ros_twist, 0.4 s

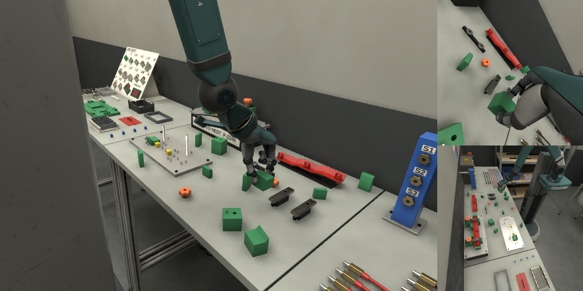R -81 -489 114, -21 -1 -98, -2 -100 1, 17, tips 15 24 124, 15 68 125, 7 45 63. Base. Camera -445 -45 445, 69 -59 -42, -64 -77 3

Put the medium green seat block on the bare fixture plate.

twist: {linear: {x: 0.000, y: 0.000, z: 0.000}, angular: {x: 0.00, y: 0.00, z: 0.00}}
gripper: {position: 0.002}
thumb: {thumb_x: 0.000, thumb_y: 0.000, thumb_z: 0.000}
index: {index_x: 0.000, index_y: 0.000, index_z: 0.000}
middle: {middle_x: 0.000, middle_y: 0.000, middle_z: 0.000}
cmd_vel: {linear: {x: 0.205, y: 0.000}, angular: {z: 0.008}}
